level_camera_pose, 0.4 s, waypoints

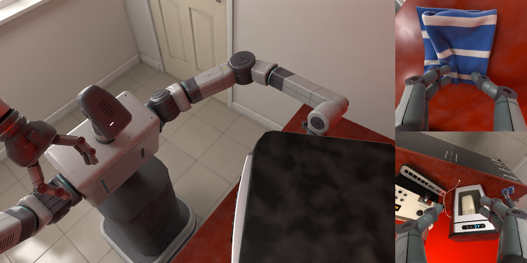R -301 506 300, 47 87 -18, 36 0 93, 69, tips 0 -44 146, 12 43 146, -12 43 147. L 318 937 582, -5 100 -1, 99 5 13, 37, tips 0 27 145, 12 -27 146, -12 -26 146. Camera 1868, -7 78 62, 100 9 0
R425626325547587482536500593069t500500500i500500500m500500500 L579734395495600499599505513037t500500500i500500500m500500500

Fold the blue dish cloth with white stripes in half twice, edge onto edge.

L581735396495600499599505513067t500519500i500483501m500485500
